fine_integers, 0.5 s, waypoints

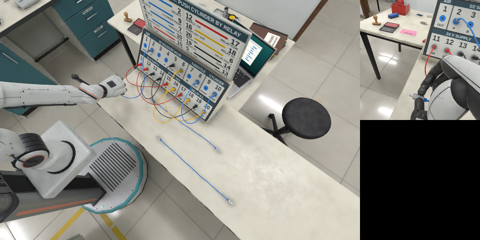R 511 82 65, -6 42 -90, 100 -4 -9, 0, tips 24 52 154, 26 79 156, 9 64 89, -15 61 80, -31 60 72. Base. Camera 399 -587 892, 24 26 -93, 65 -76 -5
51100,8183,6541,-20095,-18885,-3565,0,2441,5187,15413,2599,7929,15596,940,6441,8905,-1477,6087,7969,-3142,5954,7243,0,0,0

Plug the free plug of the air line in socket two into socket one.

51580,8304,8353,-20765,-18492,-2509,40,2652,6625,14719,2916,6526,14820,941,6444,8897,-1508,6121,7924,-3074,5952,7243,11,23,0
